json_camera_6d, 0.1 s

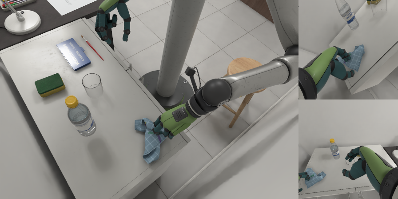R -99 -186 589, 9 89 45, -96 19 -18, 35, tips 15 22 124, 24 72 125, 6 72 125, -10 40 66, -21 39 60. L 61 95 669, -8 49 87, 92 -29 25, 39, tips 15 -20 124, 24 -74 125, 6 -74 125, -10 -40 66, -21 -40 59. Camera 684, 6 -48 -87
{"right": {"position": [-0.099, -0.186, 0.589], "rotation": [0.246, 0.421, -0.873, -0.965, 0.194, -0.179], "gripper": 0.035, "thumb": [0.015, 0.022, 0.124], "index": [0.024, 0.072, 0.125], "middle": [0.006, 0.072, 0.125], "ring": [-0.010, 0.040, 0.066], "little": [-0.021, 0.039, 0.060]}, "left": {"position": [0.061, 0.095, 0.669], "rotation": [-0.376, -0.820, 0.431, 0.923, -0.289, 0.254], "gripper": 0.039, "thumb": [0.015, -0.020, 0.124], "index": [0.024, -0.074, 0.125], "middle": [0.006, -0.074, 0.125], "ring": [-0.010, -0.040, 0.066], "little": [-0.021, -0.040, 0.059]}}

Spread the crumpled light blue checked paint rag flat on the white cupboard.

{"right": {"position": [-0.099, -0.186, 0.589], "rotation": [0.247, 0.422, -0.872, -0.964, 0.195, -0.179], "gripper": 0.035, "thumb": [0.015, 0.021, 0.124], "index": [0.024, 0.072, 0.125], "middle": [0.006, 0.072, 0.125], "ring": [-0.010, 0.040, 0.067], "little": [-0.021, 0.039, 0.059]}, "left": {"position": [0.060, 0.099, 0.680], "rotation": [-0.351, -0.828, 0.437, 0.932, -0.267, 0.243], "gripper": 0.039, "thumb": [0.015, -0.019, 0.124], "index": [0.024, -0.074, 0.125], "middle": [0.007, -0.074, 0.125], "ring": [-0.010, -0.041, 0.066], "little": [-0.021, -0.040, 0.059]}}
